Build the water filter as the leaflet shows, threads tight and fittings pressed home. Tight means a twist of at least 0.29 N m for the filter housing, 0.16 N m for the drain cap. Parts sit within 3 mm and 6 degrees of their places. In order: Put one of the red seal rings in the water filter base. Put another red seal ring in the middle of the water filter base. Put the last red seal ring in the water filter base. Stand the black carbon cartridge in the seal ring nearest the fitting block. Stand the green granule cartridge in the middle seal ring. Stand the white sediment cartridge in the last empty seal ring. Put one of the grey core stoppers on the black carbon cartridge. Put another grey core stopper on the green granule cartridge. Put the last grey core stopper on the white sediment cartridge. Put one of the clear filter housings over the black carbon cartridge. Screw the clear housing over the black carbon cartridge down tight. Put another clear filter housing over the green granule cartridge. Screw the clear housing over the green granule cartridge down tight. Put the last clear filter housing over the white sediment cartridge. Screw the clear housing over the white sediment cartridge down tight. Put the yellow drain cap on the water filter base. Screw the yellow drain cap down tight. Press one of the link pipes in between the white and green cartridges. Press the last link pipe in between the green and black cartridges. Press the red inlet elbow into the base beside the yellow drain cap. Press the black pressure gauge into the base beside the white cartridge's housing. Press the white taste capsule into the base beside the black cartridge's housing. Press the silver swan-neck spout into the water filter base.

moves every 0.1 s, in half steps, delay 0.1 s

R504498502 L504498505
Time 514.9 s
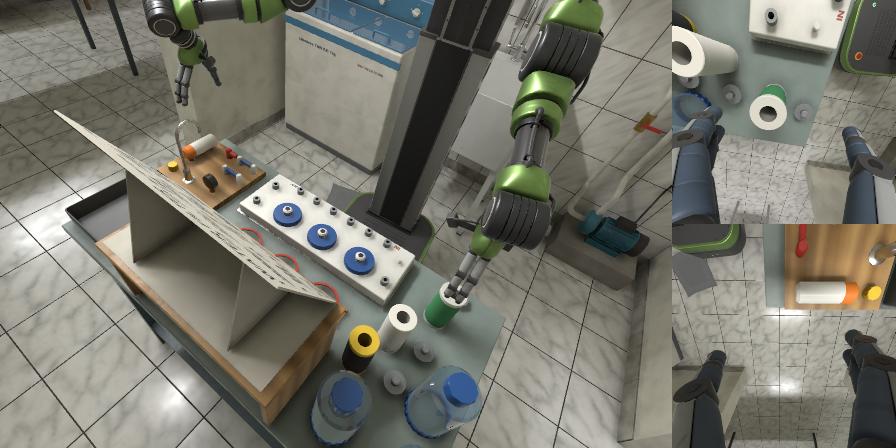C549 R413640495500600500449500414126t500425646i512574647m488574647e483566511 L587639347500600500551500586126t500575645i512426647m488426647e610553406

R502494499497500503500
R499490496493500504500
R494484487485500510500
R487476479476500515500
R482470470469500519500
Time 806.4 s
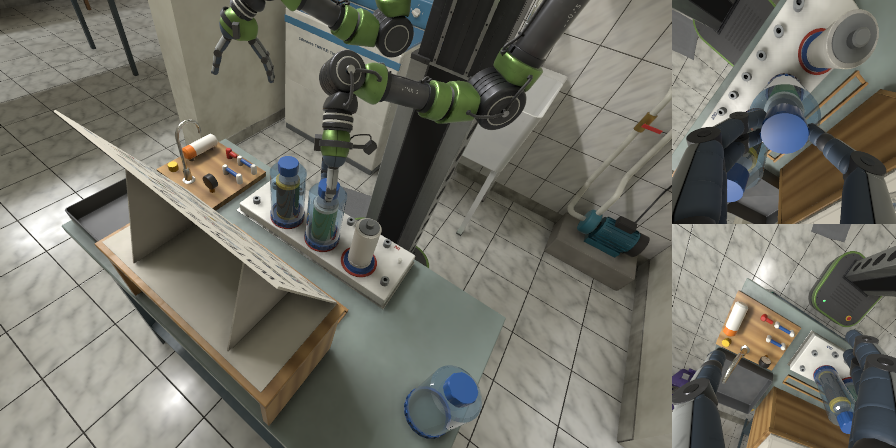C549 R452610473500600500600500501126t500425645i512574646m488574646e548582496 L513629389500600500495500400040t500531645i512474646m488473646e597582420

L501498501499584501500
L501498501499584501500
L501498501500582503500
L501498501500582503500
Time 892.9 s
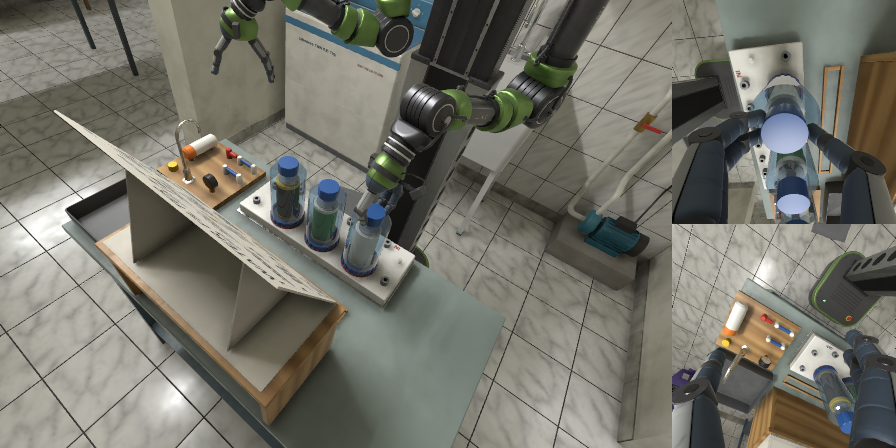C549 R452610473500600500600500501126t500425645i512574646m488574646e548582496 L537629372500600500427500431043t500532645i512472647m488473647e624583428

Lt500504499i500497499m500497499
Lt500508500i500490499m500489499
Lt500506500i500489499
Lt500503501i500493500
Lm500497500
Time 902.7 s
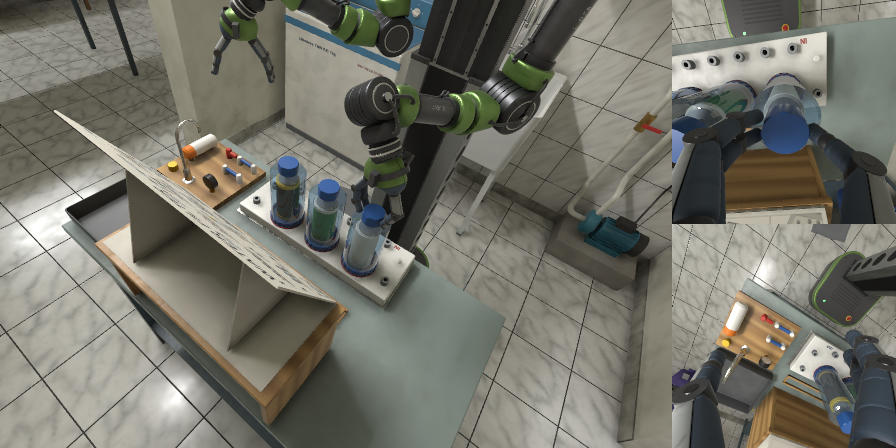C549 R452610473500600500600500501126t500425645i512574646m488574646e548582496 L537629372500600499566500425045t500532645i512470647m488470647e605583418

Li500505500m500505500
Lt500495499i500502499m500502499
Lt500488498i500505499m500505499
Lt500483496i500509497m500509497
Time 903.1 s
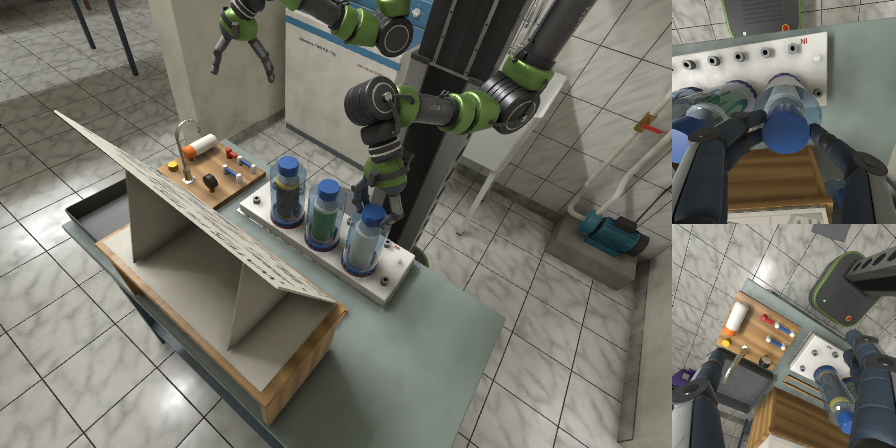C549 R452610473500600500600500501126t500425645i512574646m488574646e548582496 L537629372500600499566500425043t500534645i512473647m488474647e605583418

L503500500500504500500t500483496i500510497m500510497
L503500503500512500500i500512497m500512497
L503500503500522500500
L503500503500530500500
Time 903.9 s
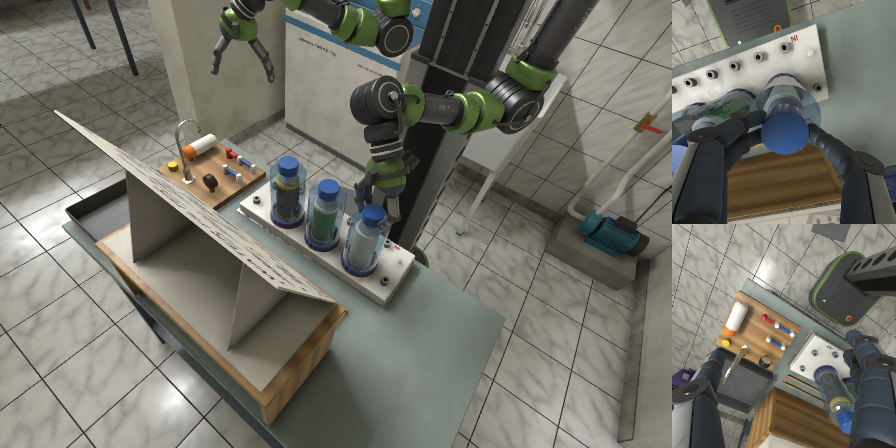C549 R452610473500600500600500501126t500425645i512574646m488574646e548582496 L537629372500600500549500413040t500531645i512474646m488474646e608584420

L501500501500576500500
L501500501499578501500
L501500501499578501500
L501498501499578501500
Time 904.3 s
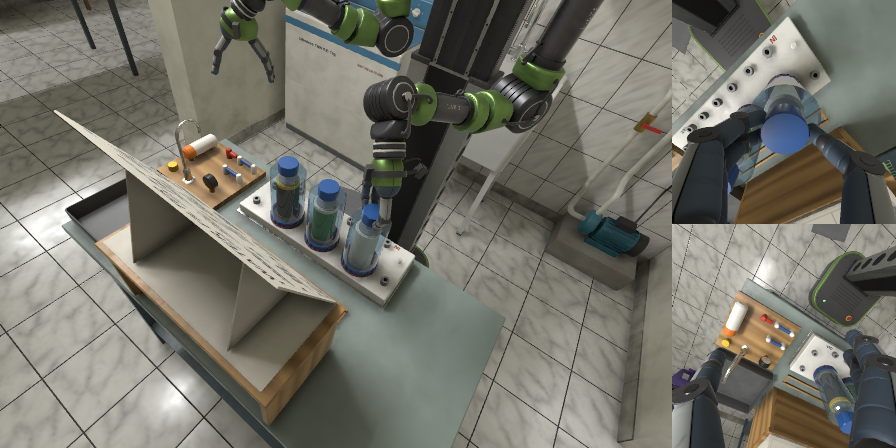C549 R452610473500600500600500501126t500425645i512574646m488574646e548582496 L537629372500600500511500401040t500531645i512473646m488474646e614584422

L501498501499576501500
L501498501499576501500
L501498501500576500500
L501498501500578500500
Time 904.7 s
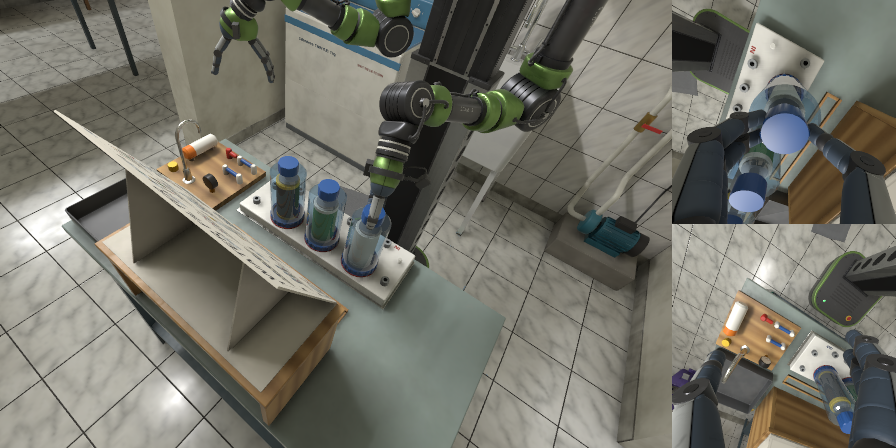C549 R452610473500600500600500501126t500425645i512574646m488574646e548582496 L537629372500600500469500405040t500531645i512473646m488474646e620584425

L501498501499572501500
L501498501500560503500
L501498501500542503500
hold
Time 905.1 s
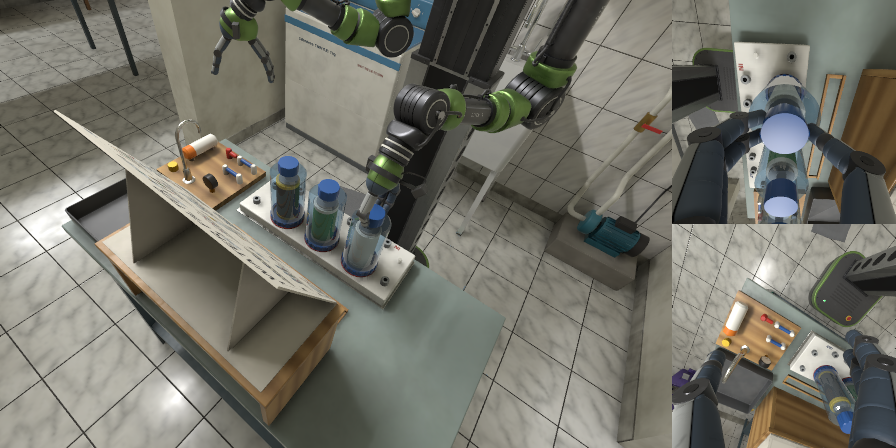C549 R452610473500600500600500501126t500425645i512574646m488574646e548582496 L537629372500600500435500424040t500531645i512473646m488474646e623584427

L501498501500512500500
hold
hold
hold
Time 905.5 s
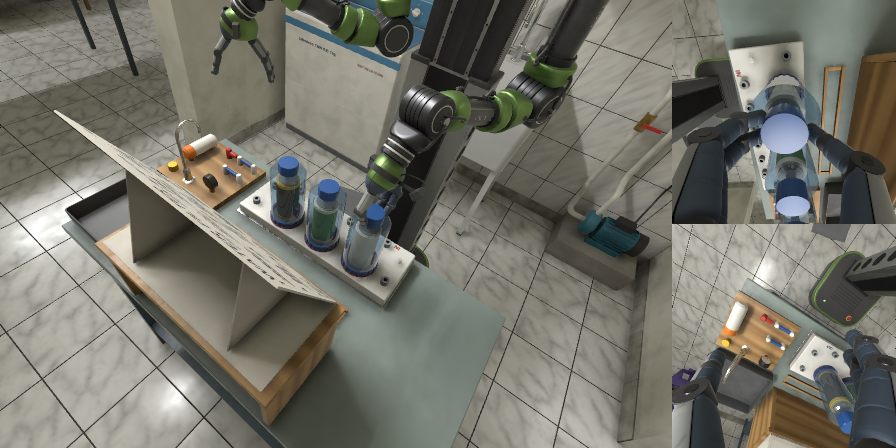C549 R452610473500600500600500501126t500425645i512574646m488574646e548582496 L537629372500600501428500431040t500531645i512473646m488474646e624583428

hold
Lt500492499i500506499m500506499
Lt500499500i500501500m500501500
Lt500502500i500499500m500499500
Lt500503500i500497500m500497500
Lt500503500i500496500m500496500
Lt500507500i500490500m500490500
L501500501t500506500m500491500
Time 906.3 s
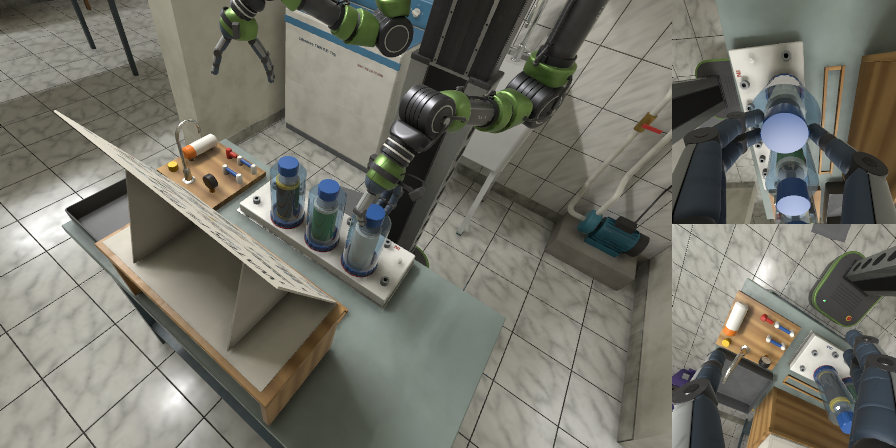C549 R452610473500600500600500501126t500425645i512574646m488574646e548582496 L537629372500600501427500431048t500534645i512469647m488470647e623583428

Lt500504500
hold
hold
L501498501500490500500
L501498501500476500500
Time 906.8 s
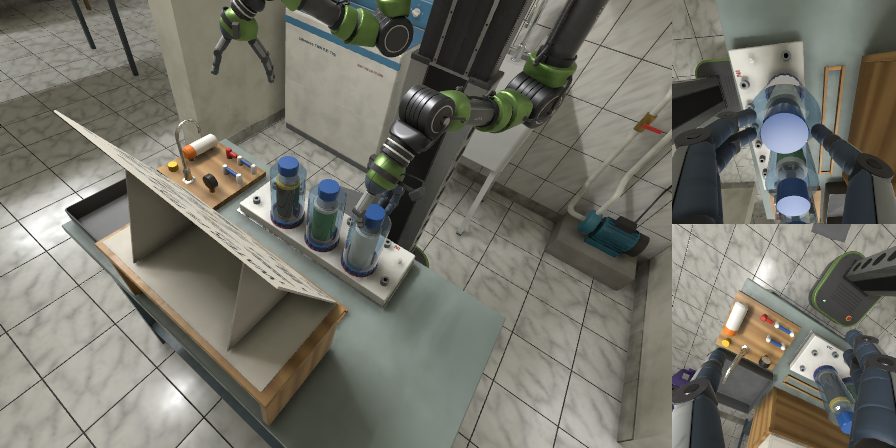C549 R452610473500600500600500501126t500425645i512574646m488574646e548582496 L537629372500600501427500431060t500539645i512462647m488462647e623583428

L501498501500452500500
L501500501500428500500
L501500501500408500500
L501498501497398500500
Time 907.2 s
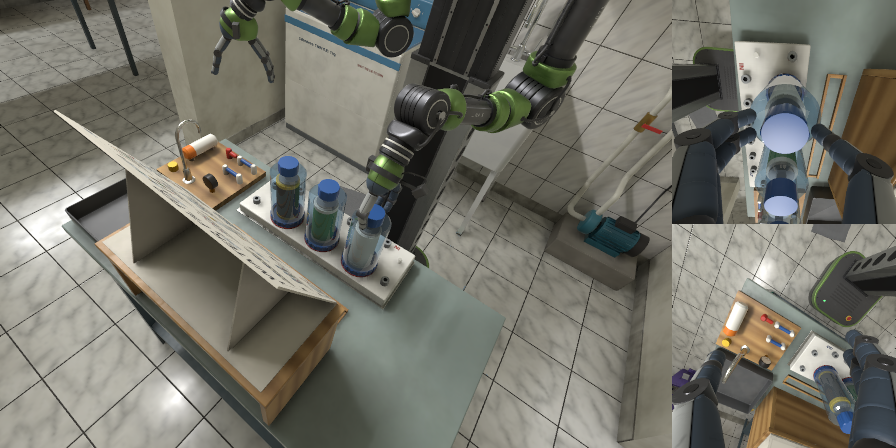C549 R452610473500600500600500501126t500425645i512574646m488574646e548582496 L537629372500600501443501418060t500539645i512462647m488462647e623584427

L500498500497394500500
L500498500497392500500
L500498500499390499500
L500498500500390500500
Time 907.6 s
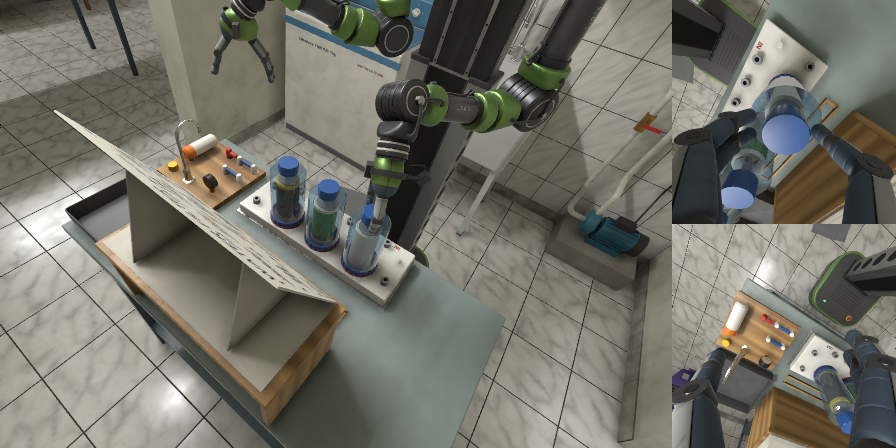C549 R452610473500600500600500501126t500425645i512574646m488574646e548582496 L537629372499600501495501400060t500539645i512462647m488462647e617584424

L500496500499400499500
L500498500499416499500
L501498501499436499500
L501498501500454500500
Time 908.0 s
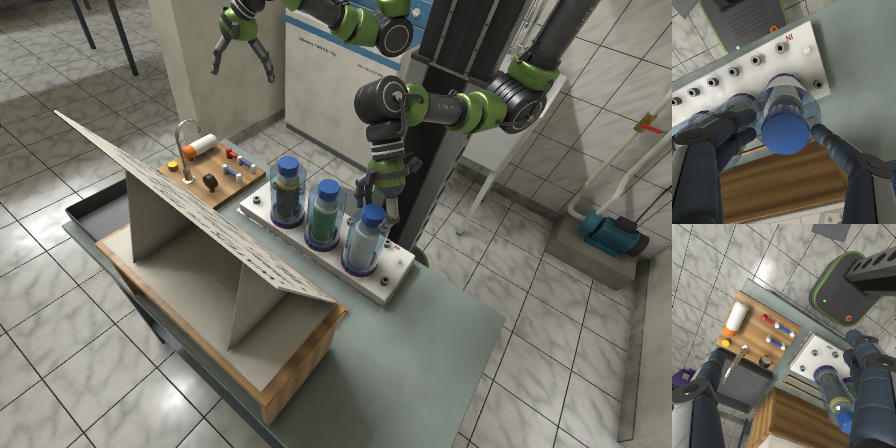C549 R452610473500600500600500501126t500425645i512574646m488574646e548582496 L537629372499600500548500412060t500539645i512462647m488462647e608584420

L501498501500470500500
hold
hold
hold
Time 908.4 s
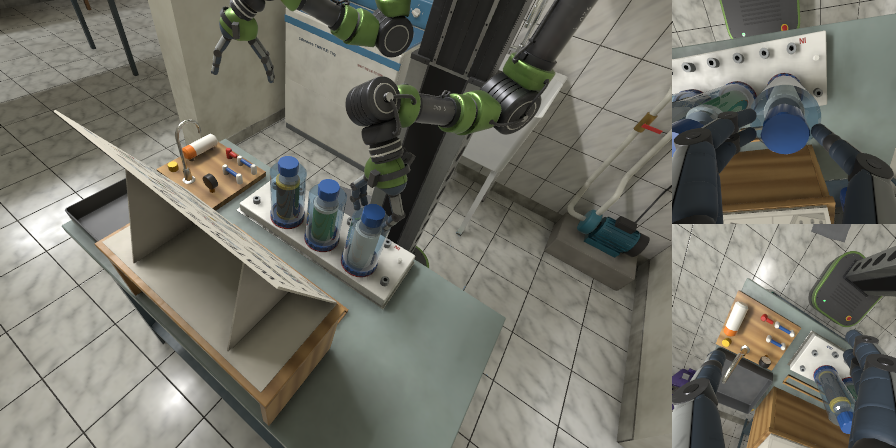C549 R452610473500600500600500501126t500425645i512574646m488574646e548582496 L537629372499600499565500424060t500539645i512462647m488462647e605583418

Lt500495500i500505500m500505500
hold
Lt500495500i500505500m500505500
Lt500495500i500505500m500505500
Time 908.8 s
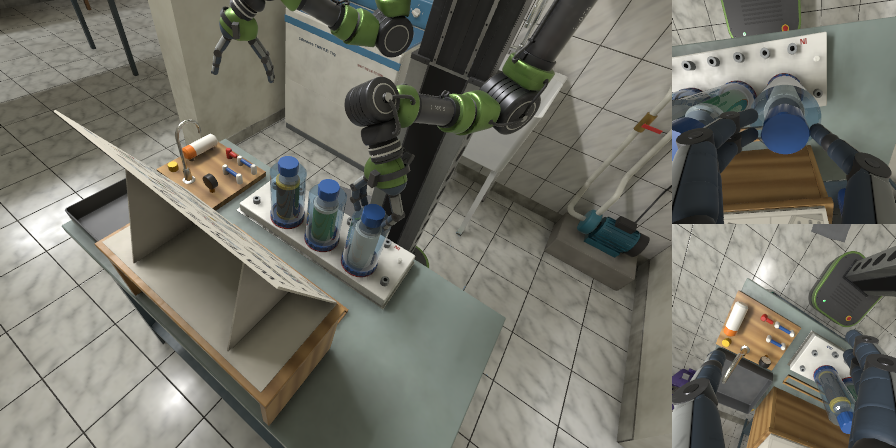C549 R452610473500600500600500501126t500425645i512574646m488574646e548582496 L537629372500600500566500425054t500536645i512465647m488465647e605583418

Lt500495500i500505500m500505500
Lt500499500i500505500m500505500
Lt500501500i500506500m500505500
Li500506500m500506500
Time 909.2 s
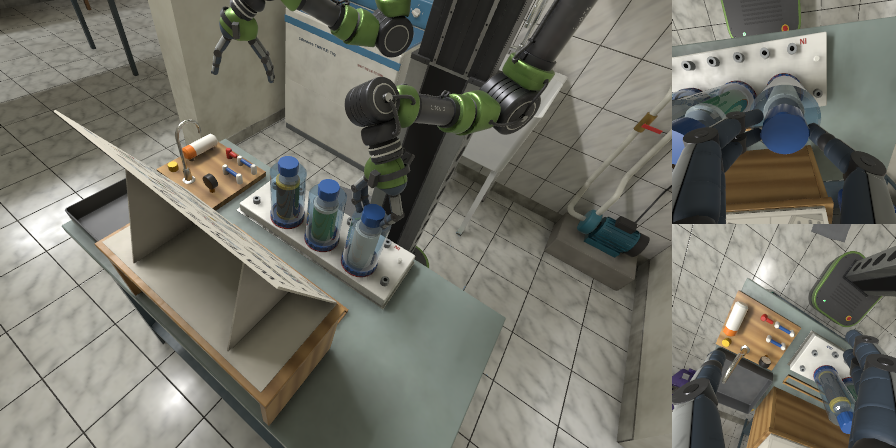C549 R452610473500600500600500501126t500425645i512574646m488574646e548582496 L537629372500600500566500425045t500533646i512470647m488470647e605583418

Li500506500m500501500
Lt500496499i500502499m500502499
Lt500490498i500505498m500506498
Lt500484496i500509497m500511497
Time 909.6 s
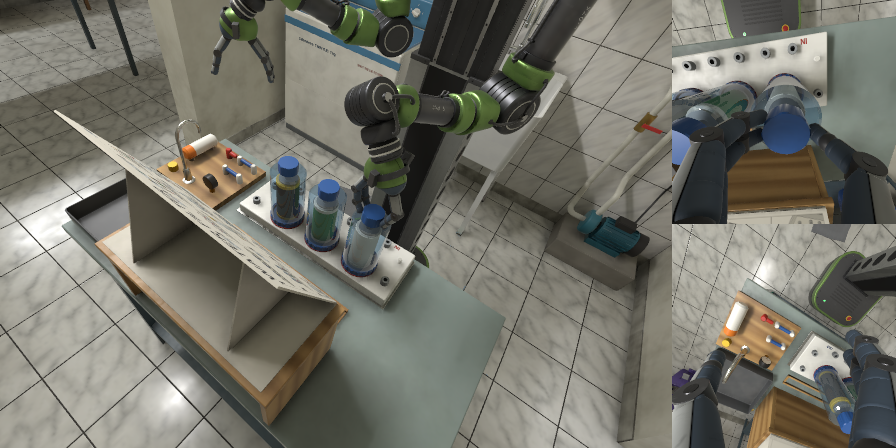C549 R452610473500600500600500501126t500425645i512574646m488574646e548582496 L537629372500600500566500425043t500534645i512474647m488473647e605583418

L503500500500504500500t500484496i500511497m500512497
L501500501500510500500i500512497
L501500501500520500500m500512497
L501500501500528500500
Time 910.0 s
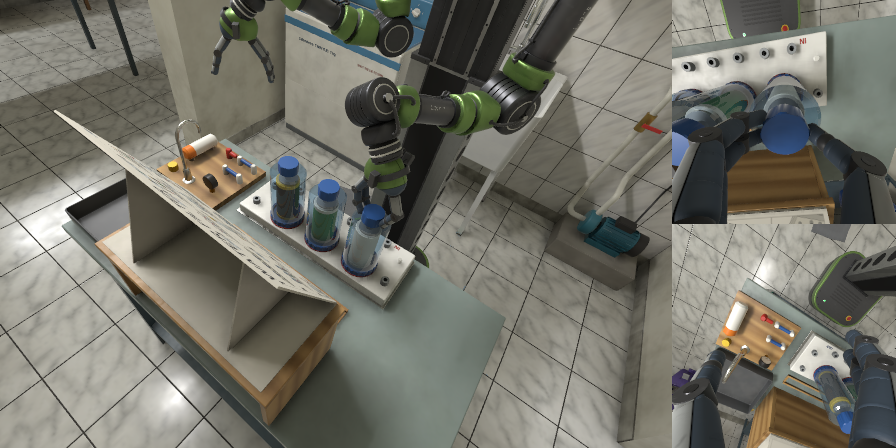C549 R452610473500600500600500501126t500425645i512574646m488574646e548582496 L537629372500600500565500424040t500531645i512474646m488474646e605583418

L501500501500542500500
L501500501500554500500
L501500501500566500500
L501500501499574501500
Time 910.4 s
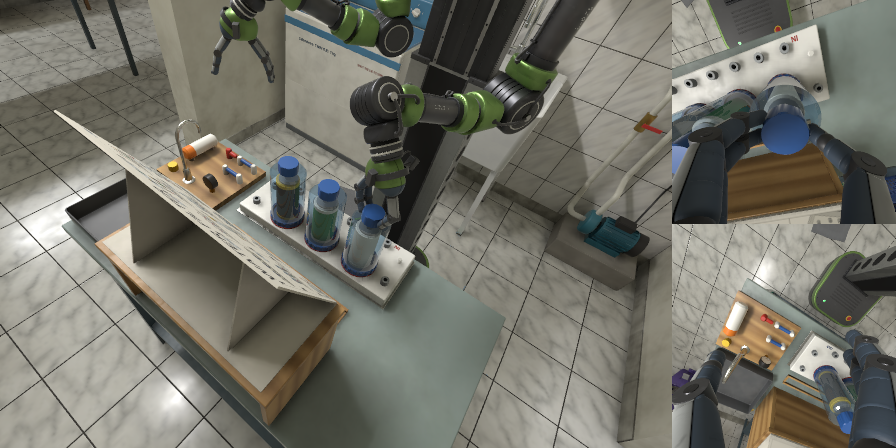C549 R452610473500600500600500501126t500425645i512574646m488574646e548582496 L537629372500600500549500413040t500531645i512474646m488474646e608584420

L501500501499576501500
L501500501499578501500
L501500501499576501500
L501500501499576501500
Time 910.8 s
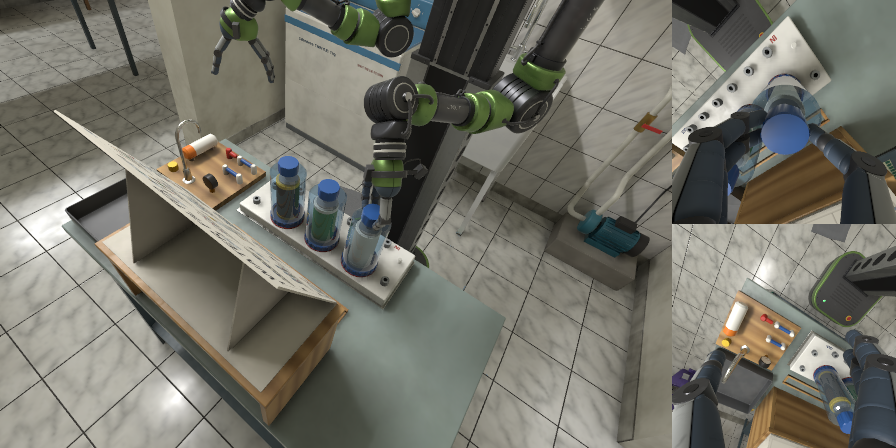C549 R452610473500600500600500501126t500425645i512574646m488574646e548582496 L537629372500600500511500401040t500531645i512474646m488474646e614584422

L501500501499576501500
L501498501499578501500
L500498500500578500500
L500498500499578501500
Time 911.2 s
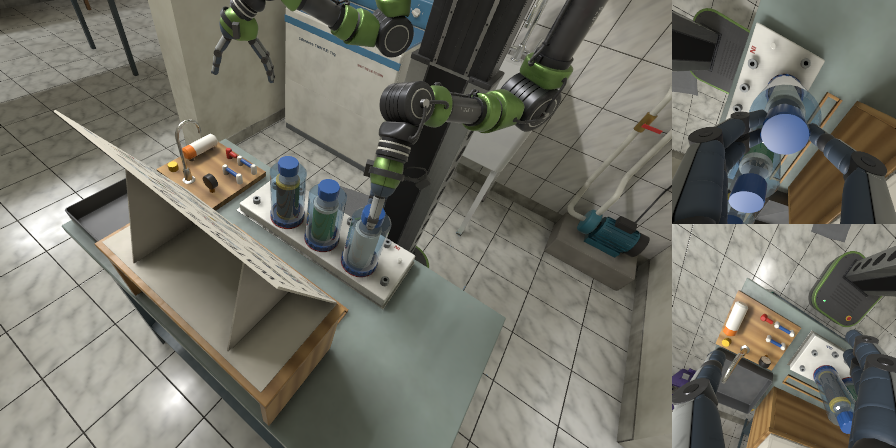C549 R452610473500600500600500501126t500425645i512574646m488574646e548582496 L537630372500600500469500405040t500531645i512474646m488474646e620584425

L500498500499570501500
L500498500499560501500
L499498501499542501500
hold
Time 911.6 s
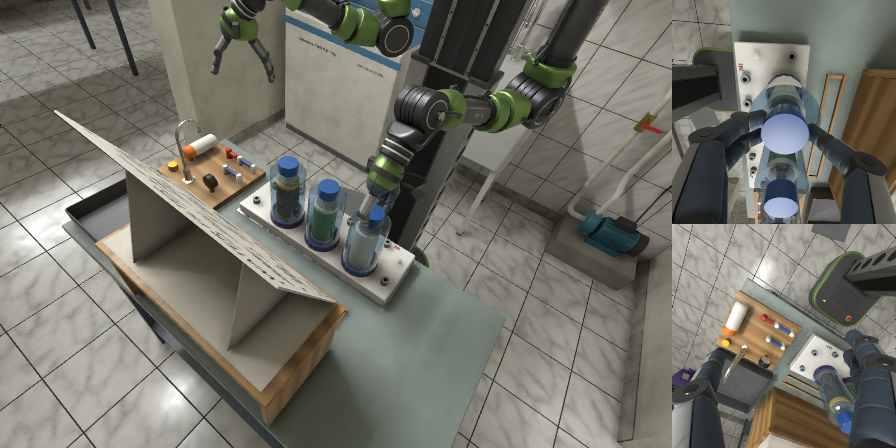C549 R452610473500600500600500501126t500425645i512574646m488574646e548582496 L537630372500600500435500424040t500531645i512474647m488474646e623584427

hold
hold
L499498501500502500500
hold
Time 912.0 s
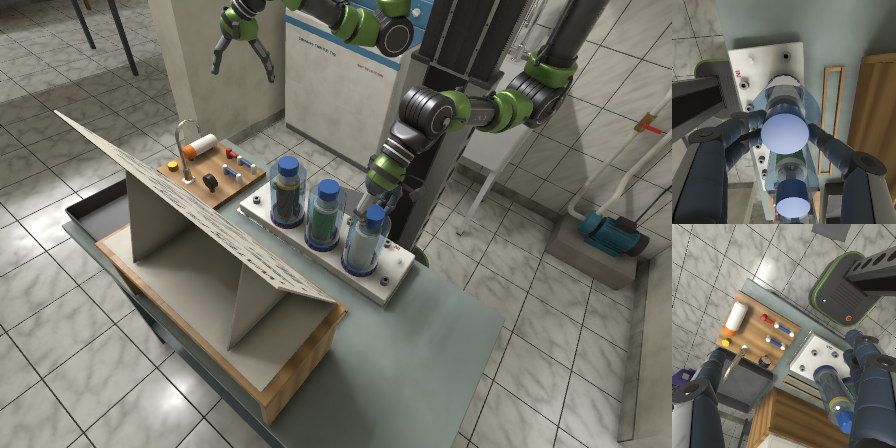C549 R452610473500600500600500501126t500425645i512574646m488574646e548582496 L537630372500600500428500431040t500531645i512474647m488474646e624583428

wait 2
Lt500493499i500506499m500506499
Lt500501500i500501500m500501500
Lt500502500i500499500m500499500
Lt500503500i500498500m500498500
Lt500503500i500497500m500497500
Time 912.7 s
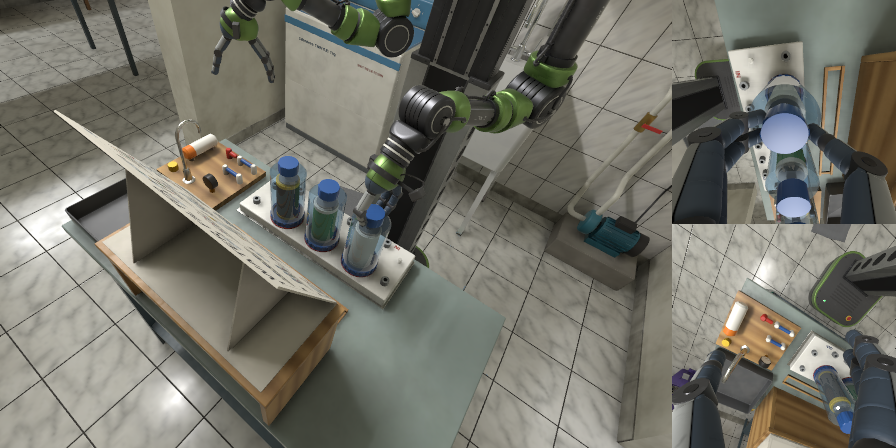C549 R452610473500600500600500501126t500425645i512574646m488574646e548582496 L537629372500600500427500432043t500533645i512472647m488472647e624583428

Lt500507500i500489499m500490499
Lt500505500i500488499
Li500492500m500493500
Li500498500
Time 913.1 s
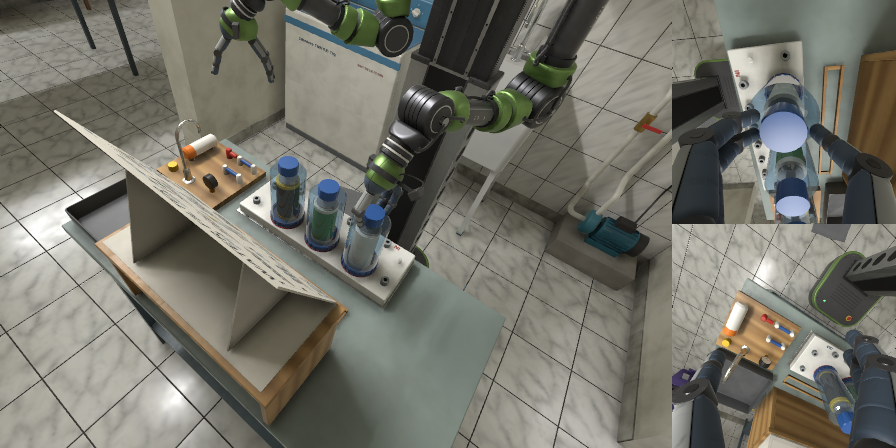C549 R452610473500600500600500501126t500425645i512574646m488574646e548582496 L537629372500600500427500431057t500538645i512464646m488465646e623583428

hold
L504500501500490500500t500501501
L504500501500476500500
L503500503500452500500
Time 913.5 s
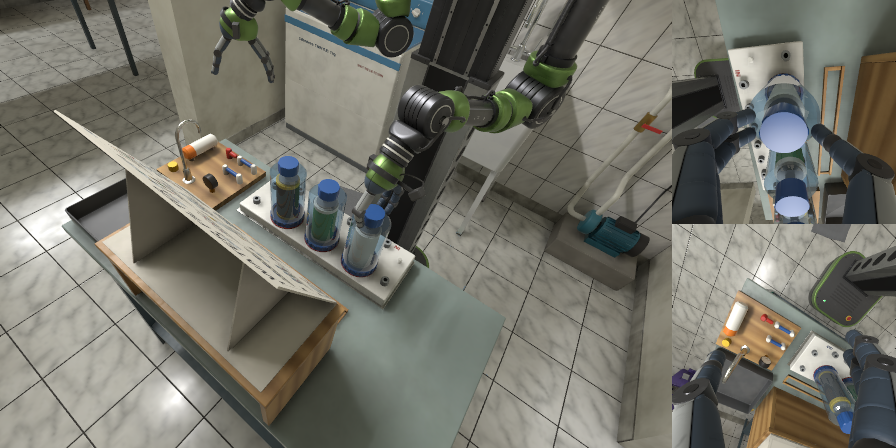C549 R452610473500600500600500501126t500425645i512574646m488574646e548582496 L537629372500600500429500430061t500539645i512461646m488462647e623583428

L501498501500428500500
L501498501500408500500
L500498500499398501500
L500498500499394501500
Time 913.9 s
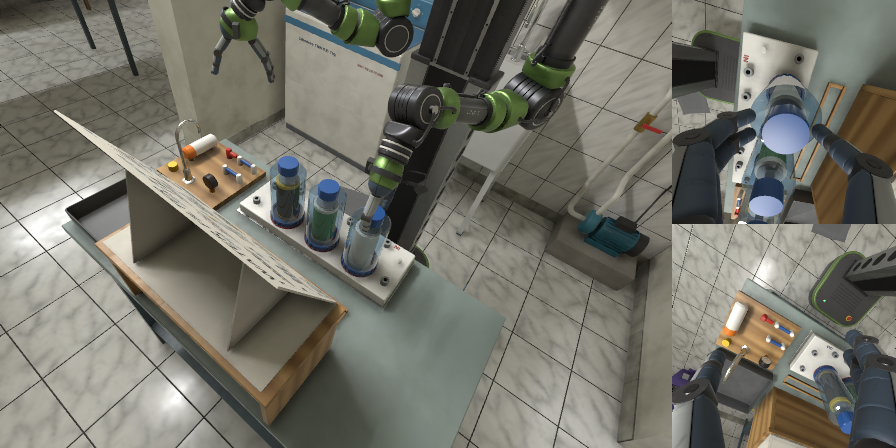C549 R452610473500600500600500501126t500425645i512574646m488574646e548582496 L537630372500600501460501408061t500540646i512461646m488462647e622584426

L500498500497392500500
L500498500499390499500
L500498500499390499500
L500498500500400500500
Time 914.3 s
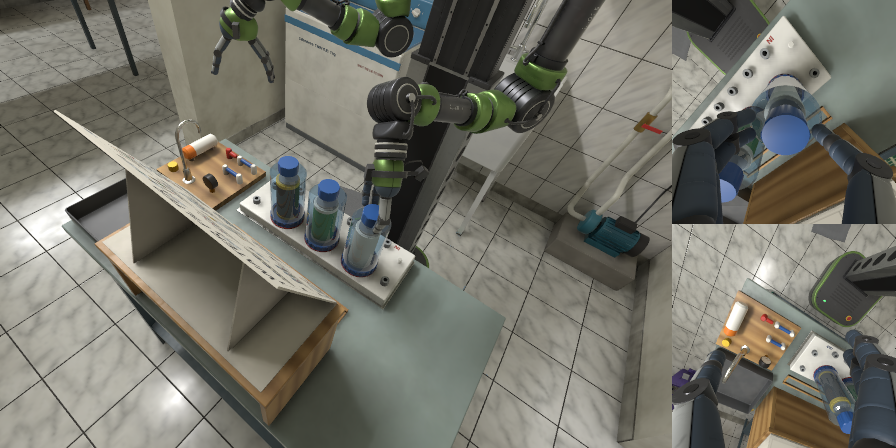C549 R452610473500600500600500501126t500425645i512574646m488574646e548582496 L537630372499600500517500401061t500540646i512461646m488462647e615584423

L500498500500416500500
L501498501500436500500
L501498501499454499500
L501496501499470499500
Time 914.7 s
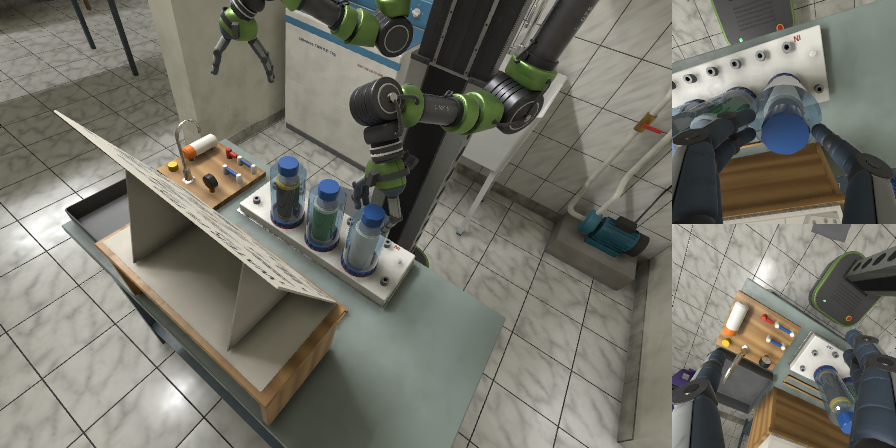C549 R452610473500600500600500501126t500425645i512574646m488574646e548582496 L537630372499600500558500419061t500540646i512461646m488462647e607584419

hold
L503498500501492499500
hold
Lt500495500i500505500m500505500
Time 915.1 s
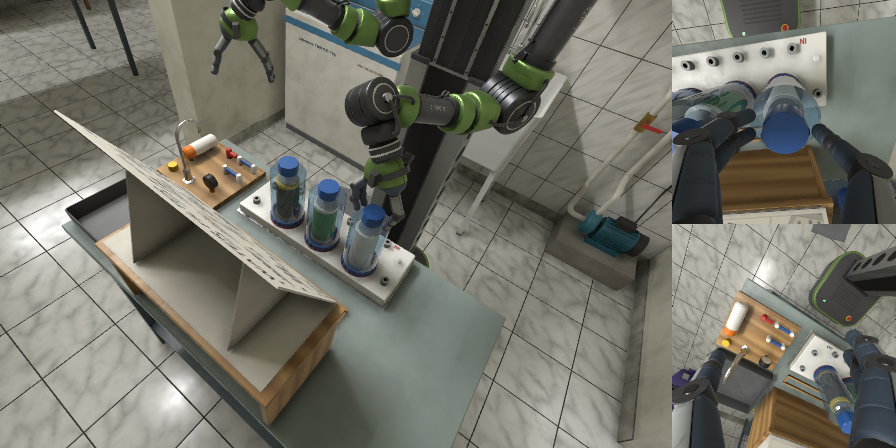C549 R452610473500600500600500501126t500425645i512574646m488574646e548582496 L537629372500600499566500425061t500540646i512461646m488462647e605583418

L501500501
Lt500495500i500505500m500505500
Lt500495500i500505500m500505500
Lt500495500i500505500m500505500
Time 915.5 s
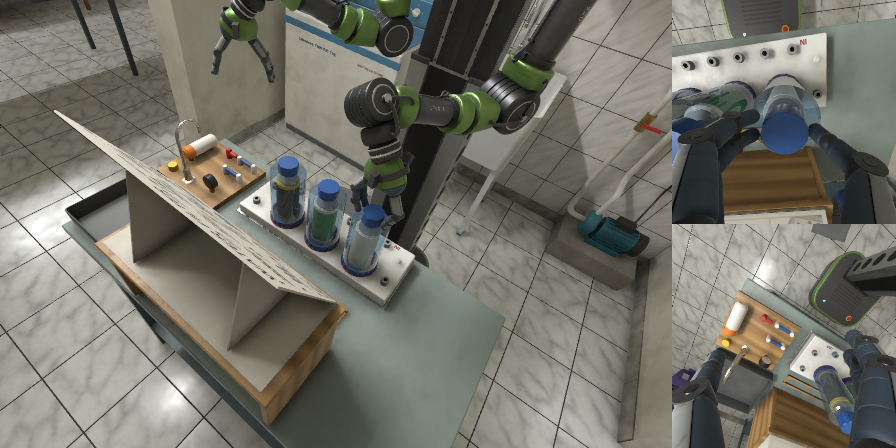C549 R452610473500600500600500501126t500425645i512574646m488574646e548582496 L537629372500600500566500425052t500535646i512466647m488466647e605583418

Lt500495500i500505500m500505500
Lt500499500i500505500m500505500
Li500505500m500505500
Li500505500m500501500
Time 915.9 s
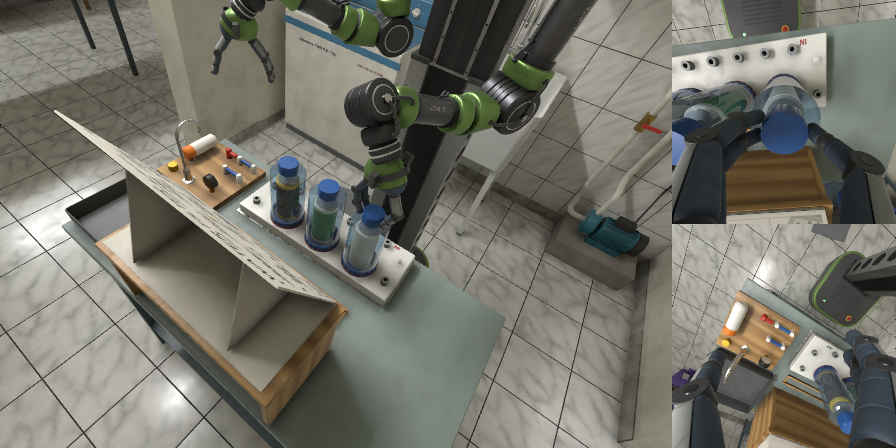C549 R452610473500600500600500501126t500425645i512574646m488574646e548582496 L537629372500600500566500425044t500532646i512472647m488471647e605583418

Li500501500
Lt500491498i500505499m500506499
Lt500483495i500510497m500512497
Lt500478493i500514495m500516495
Li500514496
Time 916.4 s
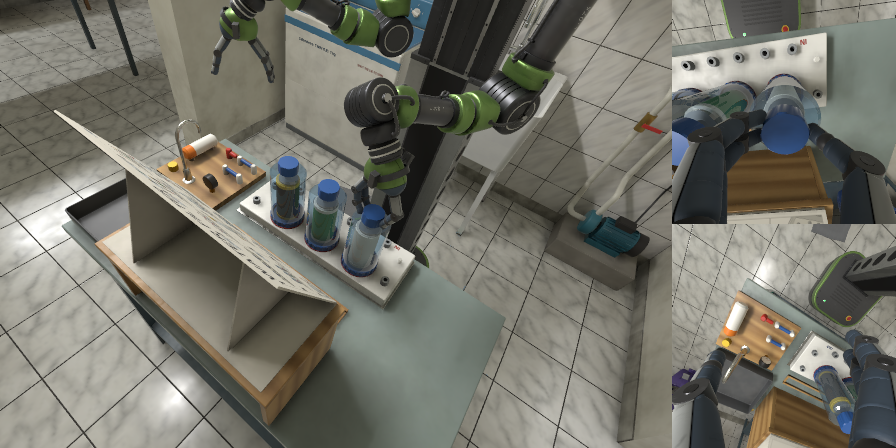C549 R452610473500600500600500501126t500425645i512574646m488574646e548582496 L537629372500600500566500425041t500531645i512474647m488473647e605583418

L501498501499504501500i500515496m500516496
L501498501499512501500
L501498501500522500500
L501498501500532500500
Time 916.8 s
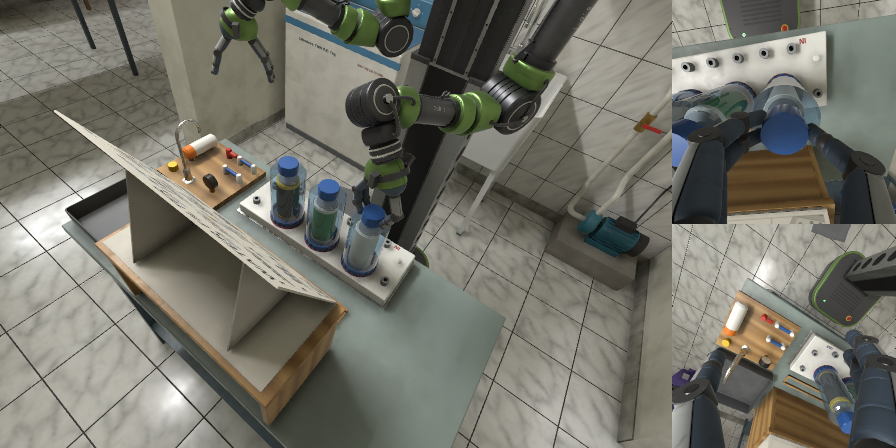C549 R452610473500600500600500501126t500425645i512574646m488574646e548582496 L537630372500600500564500423040t500530645i512474646m488473647e605583418

L501498501500546500500
L501498501500562500500
L500498503500568500500
L500498503499562501500
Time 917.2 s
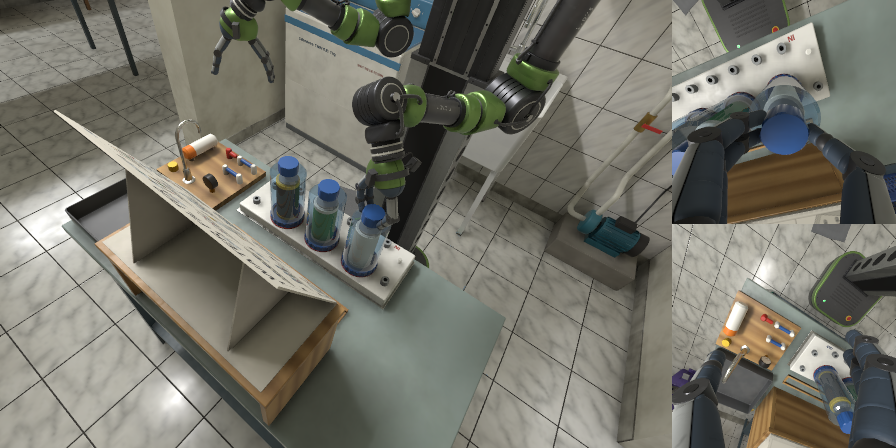C549 R452610473500600500600500501126t500425645i512574646m488574646e548582496 L537630372500600500543500410040t500530645i512474646m488473647e608584420

L501498501499546501500
L501498501499528501500
hold
hold
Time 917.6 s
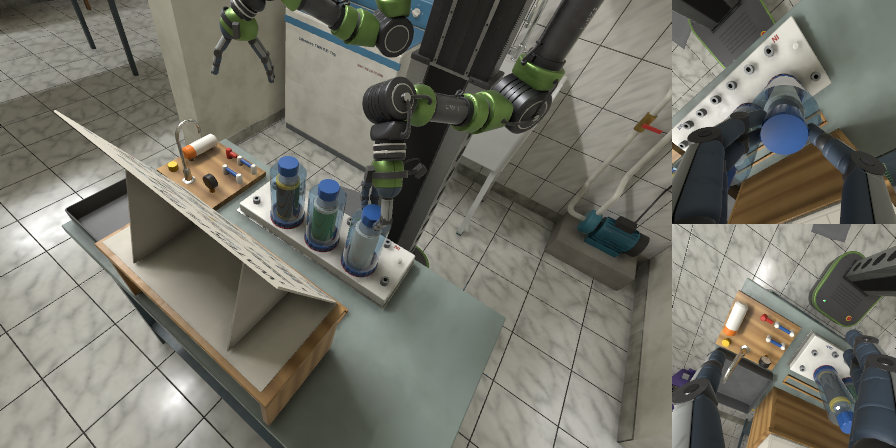C549 R452610473500600500600500501126t500425645i512574646m488574646e548582496 L537630372500600500519500402040t500530645i512474646m488473647e613584422

hold
hold
L500498503500510500500
L500498503500524500500
L501498501500540500500
